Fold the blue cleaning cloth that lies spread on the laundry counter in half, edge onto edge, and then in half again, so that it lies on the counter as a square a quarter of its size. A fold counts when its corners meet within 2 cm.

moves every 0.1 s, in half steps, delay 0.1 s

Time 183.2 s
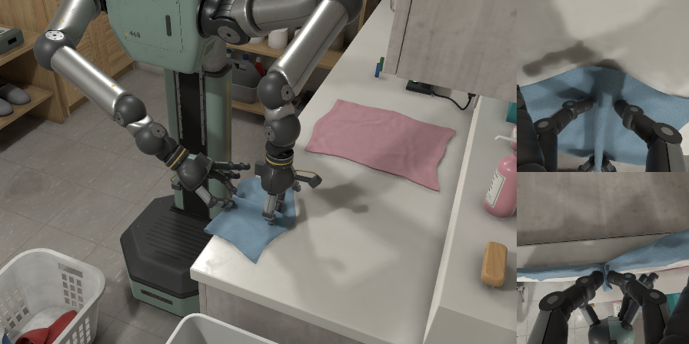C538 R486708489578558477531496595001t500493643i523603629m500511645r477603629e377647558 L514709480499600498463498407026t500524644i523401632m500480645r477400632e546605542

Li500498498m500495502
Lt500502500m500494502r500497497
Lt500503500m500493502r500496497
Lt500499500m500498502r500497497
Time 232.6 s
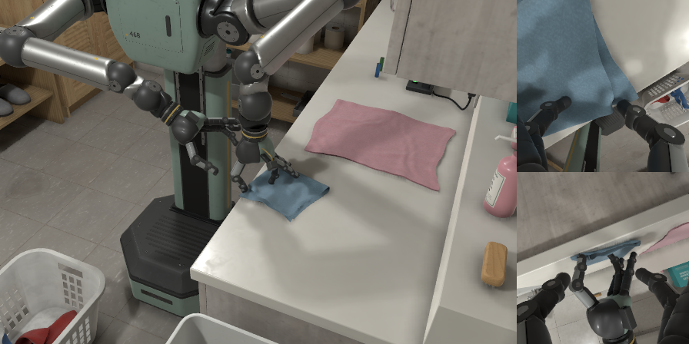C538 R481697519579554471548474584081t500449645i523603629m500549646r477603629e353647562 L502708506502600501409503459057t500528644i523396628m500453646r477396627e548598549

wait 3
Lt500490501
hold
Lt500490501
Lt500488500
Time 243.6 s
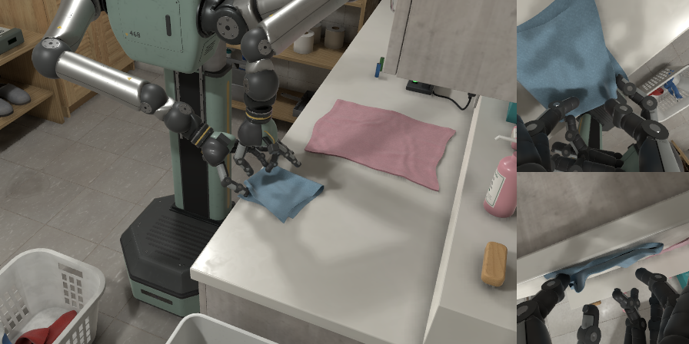C538 R500706510579554471548474584082t500449645i523603629m500549646r477603629e374652559 L503696506497600499404497471031t500511645i523396628m500463647r477395627e553597558

L531496510501536497500
L531496510499536498500
L532498512499536496500
L533498513500536496500
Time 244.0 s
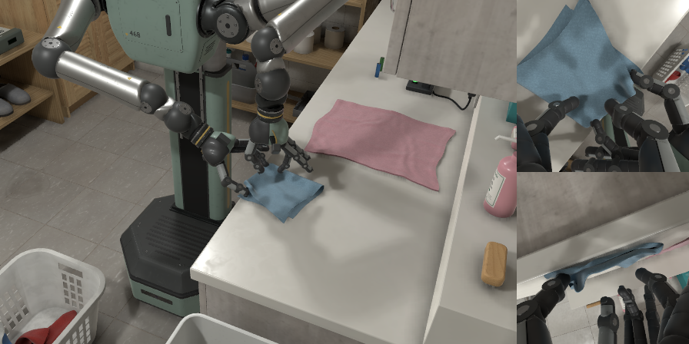C538 R500706510579554471548475584082t500449645i523603629m500549646r477603629e374652559 L510696508498600500400498498031t500511645i523396628m500463647r477395627e555595563

Rt500499500 L532500512500536496500
L532502512499536498500
L533504513499536498500
Rt500498499 L533504515499536496500
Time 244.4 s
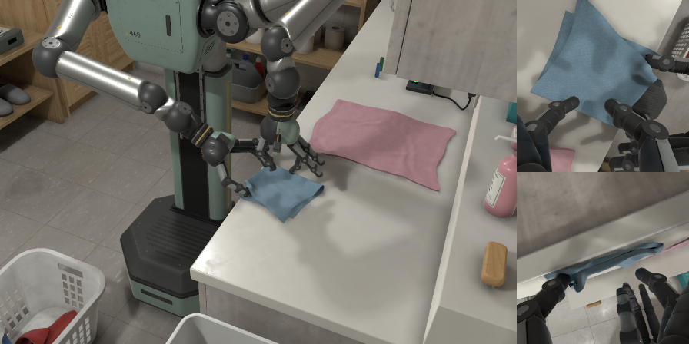C538 R500706510579554471548475584081t500449645i523603629m500549646r477603629e374652559 L517697510500600500403500526031t500511645i523396628m500463647r477395627e556594568

L532508516499536496500
L532516516499536496500
L529532515499532496500
L525544514499526496500
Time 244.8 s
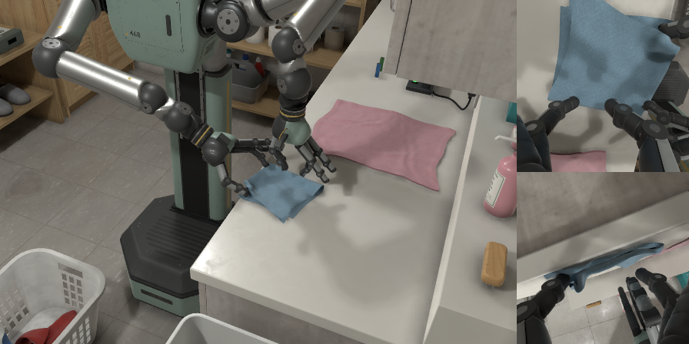C538 R500706510579554471548475584082t500449644i523603629m500549646r477603629e374652559 L525700513502600499414503551031t500511645i523396628m500463647r477395627e557593571

Rt500499500 L512540508497514499500
L504526505498504501500
R497502503 L499512503
hold
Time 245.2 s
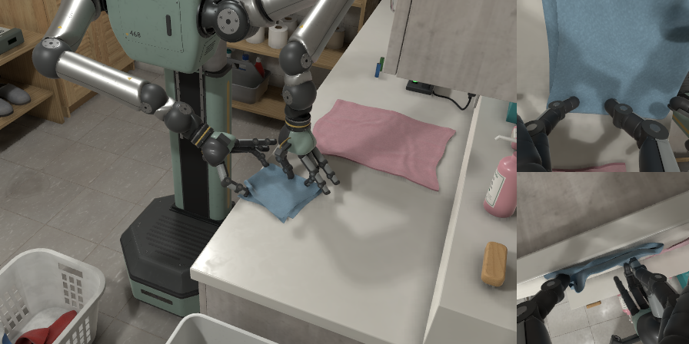C538 R500706510579554471548475584081t500449644i523603629m500549646r477603629e374652559 L527708514503600498419503559031t500511645i523396628m500463647r477395627e558596570

Rt500499501
hold
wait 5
L501500504
L504500505
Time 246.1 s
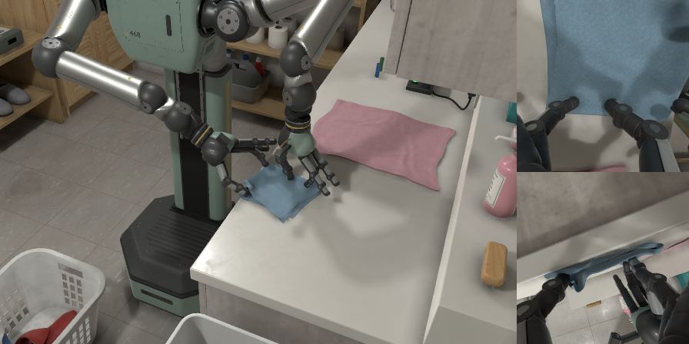C538 R500706510579554471548474584081t500449645i523603629m500549646r477603629e374652559 L527708514503600498419503558031t500511645i523396628m500463647r477395627e558596570

L507498506
L507500508
L510500509
Rt500498499 L510498509
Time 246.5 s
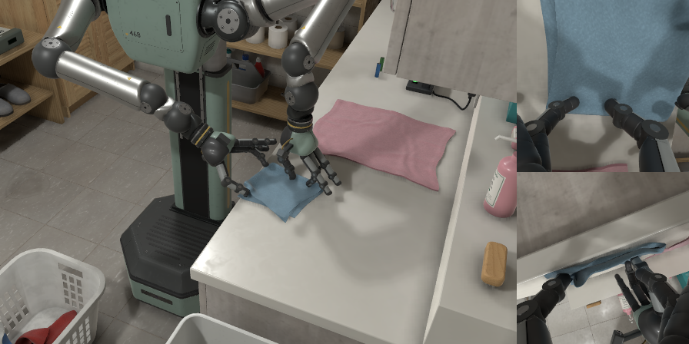C538 R500706510579554471548474584081t500450645i523603629m500549646r477603629e374652559 L529708515502600498419503558030t500511645i523396628m500463647r477395627e559595572

L507500508
L505500507
L504498505
Rt500498500
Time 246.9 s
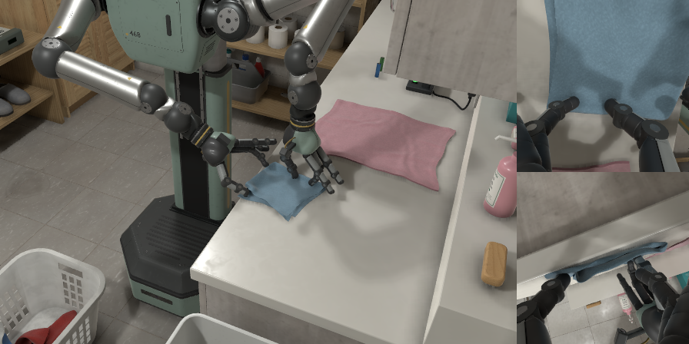C538 R500706510579554471548474584081t500449644i523603629m500549646r477603629e374652559 L530708516503600498419503558030t500511645i523396628m500463647r477395627e559594573

hold
hold
L500498506
L503498507
L505498509
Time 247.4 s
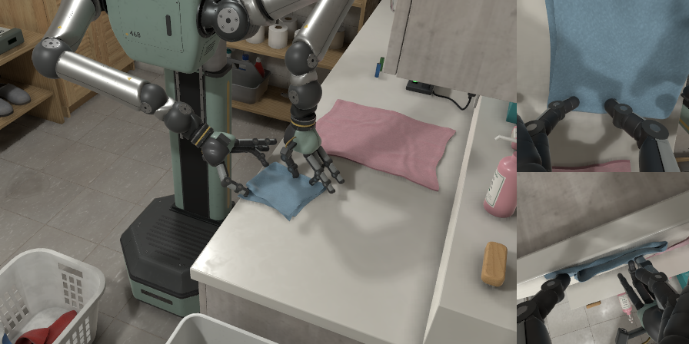C538 R500706510579554471548474584082t500449645i523603629m500549646r477603629e374652559 L531708517503600498419504558030t500511645i523396628m500463647r477395627e559594573

L506500511
Rt500499501 L504498511
L503498509
L503500507
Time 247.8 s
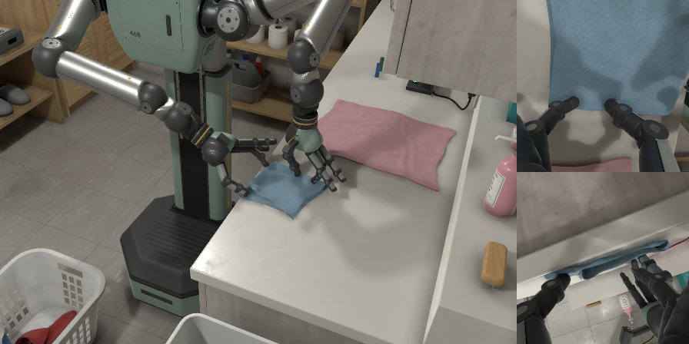C538 R500706510579554471548474584081t500449645i523603629m500549646r477603629e374652559 L532708518503600498419503558030t500511645i523396628m500463647r477395627e559593575

hold
L501498502
Rt500498500
hold
L500500504500502500500
L498500507
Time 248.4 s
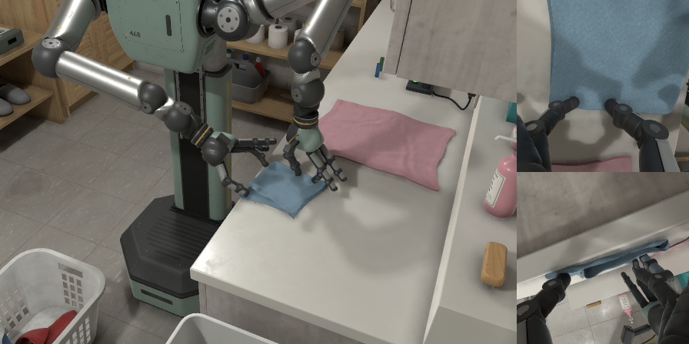C538 R500706510579554471548474584081t500450645i523603629m500549646r477603629e374652559 L532708519503600498419503559030t500511645i523396628m500463647r477395627e559593576

L498498511500504500500
Rt500498499 L498498511
L498500507500502500500
hold
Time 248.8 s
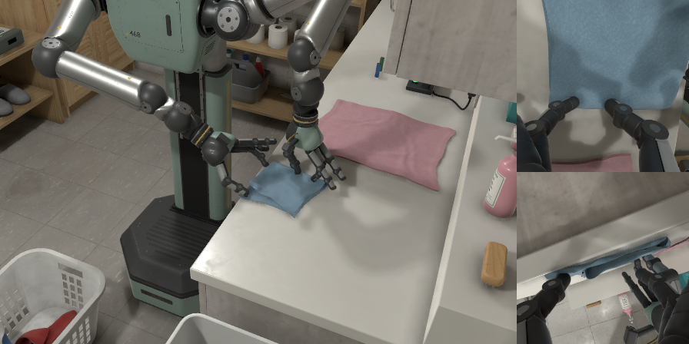C538 R500706510579554471548474584081t500449645i523603629m500549646r477603629e374652559 L532708520503600498420504560030t500511645i523396628m500463647r477395627e558592577

hold
Rt500498500
L499496503
L499488503
L496476501500498500500
L486460492499488498500
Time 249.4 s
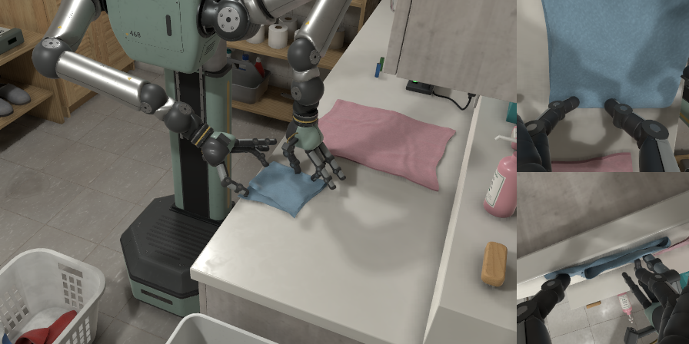C538 R500706510579554471548474584081t500449645i523603629m500549646r477603629e374652559 L532707520502600498420503560030t500511645i523396628m500463647r477395627e558592577

L477450483499478498500
L469460480500470500500
L466476478500464500500
L464486479500464500500
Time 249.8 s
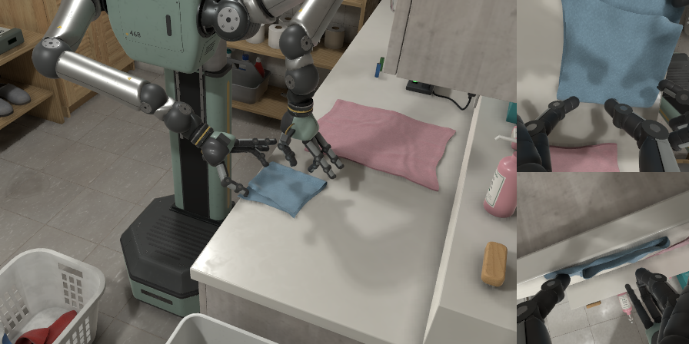C538 R500706510579554471548474584082t500449645i523603629m500549646r477603629e374652559 L527698517504600498411504545031t500511645i523396628m500463647r477395627e556590575

L465490481499464498500
L464494484499464498500
L462498484499462498500
L462500484500462500500
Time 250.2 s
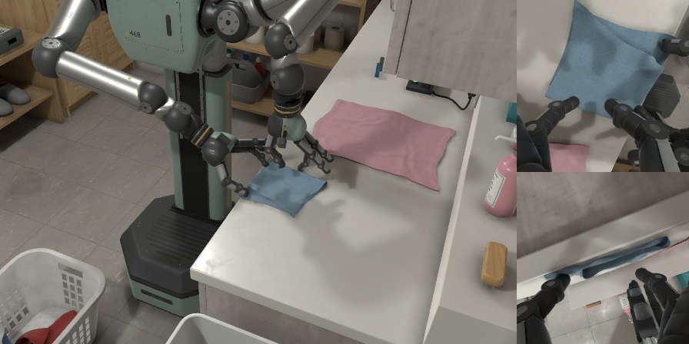C538 R500706510579554471548474584082t500449645i523603629m500549646r477603629e374652559 L519696512505600499402506518031t500511645i523396628m500463647r477395627e554592566

L462502484500464500500
Rt500498501 L461504487499464498500
L457506488499464498500
Rt500499501 L455510489500464500500
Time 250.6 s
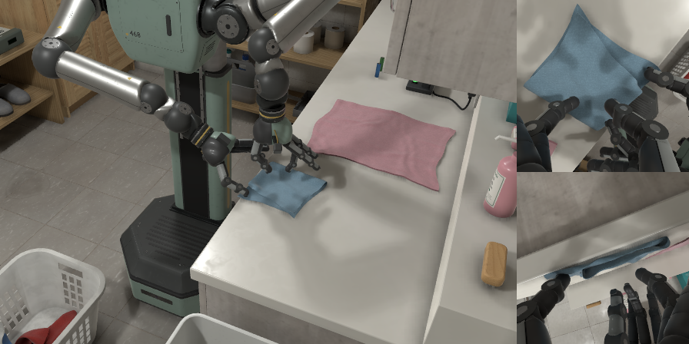C538 R500706510579554471548474584082t500449645i523603629m500549646r477603629e374652559 L511697508507600501401507490031t500511645i523396628m500463647r477395627e550593557

L456512491500464500500
L460514496499470498500
Rt500498500 L465514498499476498500
L479508501500486500500
